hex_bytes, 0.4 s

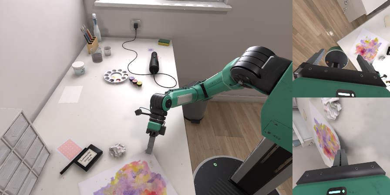R 29 646 381, -22 68 -70, 21 73 65, 2. L 117 330 -71, 0 100 0, -68 0 74, 110. Camera 675, 2 67 74, 100 -2 0

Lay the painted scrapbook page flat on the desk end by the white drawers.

8018008008037E87F2D27800800800800800800000
